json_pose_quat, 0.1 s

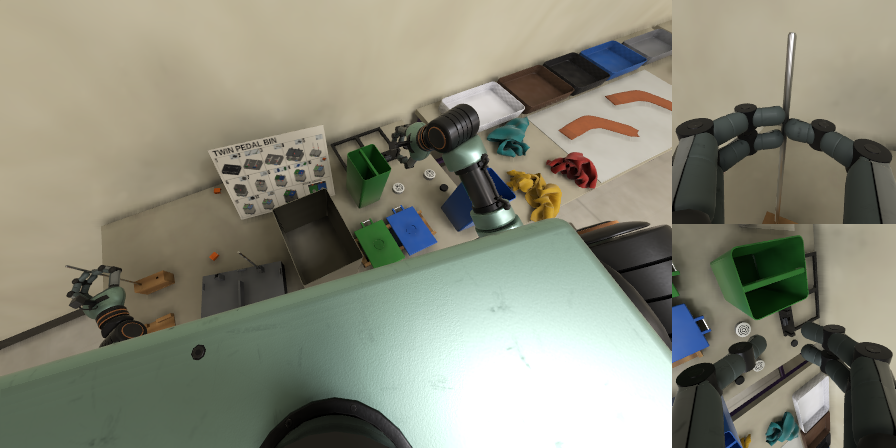R 519 -330 358, 57 -1 -82, 82 0 57, 32, tips 0 -25 146, 12 24 147, -12 24 146. L 436 611 236, 89 45 0, 45 -89 0, 0, tips 0 9 130, 12 -7 131, -12 -8 131. Base. Camera 110 -16 870, 40 -12 -91, -27 -96 0
{"right": {"position": [0.519, -0.330, 0.358], "rotation": [0.214, 0.676, 0.673, 0.211], "gripper": 0.032, "thumb": [0.000, -0.025, 0.146], "index": [0.012, 0.024, 0.147], "middle": [-0.012, 0.024, 0.146]}, "left": {"position": [0.436, 0.611, 0.236], "rotation": [0.163, -0.687, -0.165, -0.689], "gripper": 0.000, "thumb": [0.000, 0.009, 0.130], "index": [0.012, -0.007, 0.131], "middle": [-0.012, -0.008, 0.131]}, "base": [0.000, 0.000, 0.000]}

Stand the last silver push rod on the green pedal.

{"right": {"rotation": [0.213, 0.676, 0.673, 0.211], "thumb": [0.000, -0.026, 0.146], "index": [0.012, 0.024, 0.146]}, "left": {"position": [0.436, 0.610, 0.237], "thumb": [0.000, 0.006, 0.127], "index": [0.012, -0.004, 0.129], "middle": [-0.012, -0.005, 0.129]}}
